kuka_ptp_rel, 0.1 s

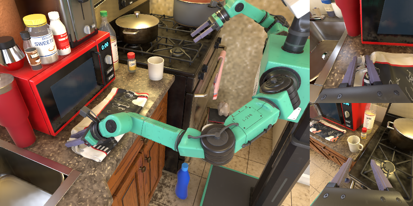R joints 142 97 -114 124 -83 66 5, 440 -215 188, 69 34 -64, 44 -90 0, 59. L joints 57 59 -61 71 47 -33 -144, 688 457 17, 82 12 -56, 17 -98 4, 26. Torso joints 709. Camera 202 842 622, 31 -72 -62, -92 -39 0

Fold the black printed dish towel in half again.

L: PTP_REL {A1 0.01, A2 0.01, A3 0.05, A4 -0.28, A5 0.20, A6 0.08, A7 -0.13}
L: GRIP(31.4)
